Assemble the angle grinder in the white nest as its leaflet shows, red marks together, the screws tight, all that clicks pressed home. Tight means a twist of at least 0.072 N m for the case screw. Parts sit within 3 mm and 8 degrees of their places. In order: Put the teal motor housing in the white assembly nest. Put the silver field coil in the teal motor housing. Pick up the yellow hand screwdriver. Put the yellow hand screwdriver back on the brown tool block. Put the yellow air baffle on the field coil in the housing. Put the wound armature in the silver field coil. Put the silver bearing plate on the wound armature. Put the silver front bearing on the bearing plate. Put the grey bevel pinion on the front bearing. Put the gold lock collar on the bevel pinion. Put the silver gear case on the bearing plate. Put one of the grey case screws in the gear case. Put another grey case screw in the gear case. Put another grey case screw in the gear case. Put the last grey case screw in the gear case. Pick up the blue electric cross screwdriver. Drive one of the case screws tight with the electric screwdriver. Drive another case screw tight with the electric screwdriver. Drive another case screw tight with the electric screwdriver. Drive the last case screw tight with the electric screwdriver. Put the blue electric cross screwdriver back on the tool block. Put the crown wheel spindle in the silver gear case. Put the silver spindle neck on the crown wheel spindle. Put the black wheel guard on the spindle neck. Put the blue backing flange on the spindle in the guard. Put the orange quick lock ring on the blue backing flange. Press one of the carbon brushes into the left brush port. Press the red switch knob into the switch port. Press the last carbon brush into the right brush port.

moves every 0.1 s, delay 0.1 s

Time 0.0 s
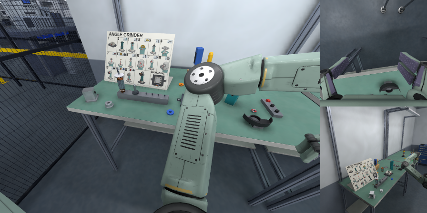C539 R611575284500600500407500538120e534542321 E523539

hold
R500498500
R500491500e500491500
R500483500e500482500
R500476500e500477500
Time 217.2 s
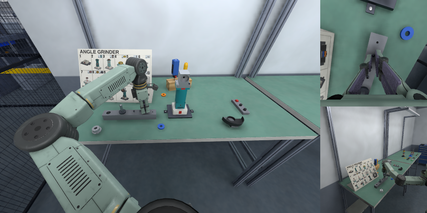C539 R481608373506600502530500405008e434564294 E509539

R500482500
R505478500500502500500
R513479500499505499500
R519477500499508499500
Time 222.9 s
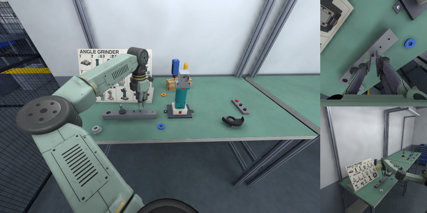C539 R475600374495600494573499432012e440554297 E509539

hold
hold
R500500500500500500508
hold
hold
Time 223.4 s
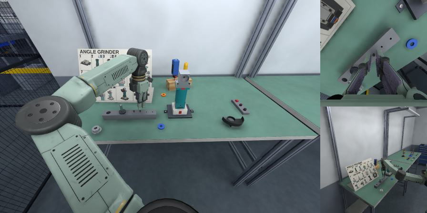C539 R475601374495600494574500432013e440553297 E509539

hold
R501504500
R501512500501500499500
R500517500
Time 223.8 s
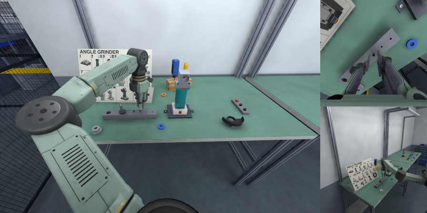C539 R475601374495600494574500432020e439554297 E509539

R499516500
R500512500
hold
hold
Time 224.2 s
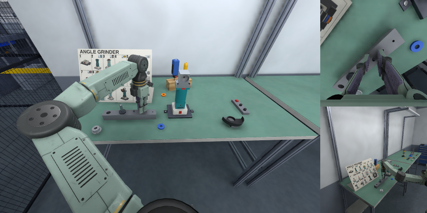C539 R475608374496600495574500432020e438557297 E509539

hold
R500500500500500500487
hold
hold
hold
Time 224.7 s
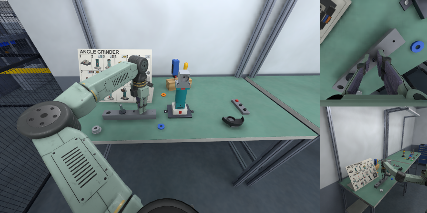C539 R475608374496600495574500432012e438557297 E509539

hold
hold
R500495500500500500497
R500485500
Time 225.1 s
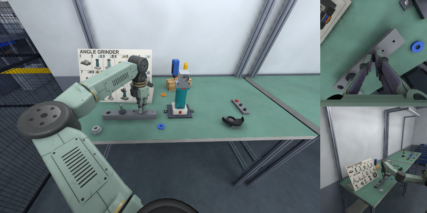C539 R475608374496600495574500432008e438557297 E509539

R501480505500497501500
R505485516501491503500
R509490527501485504500
R512490534503479505500
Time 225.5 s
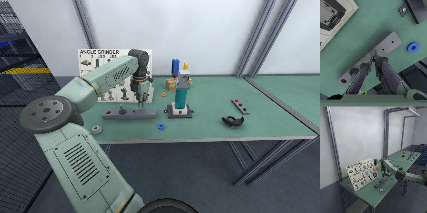C539 R476602378494600495578502437008e441554300 E509539

R513488536505474505500
R514488536506472504500
R514488533507471503500
R515488530507470502500
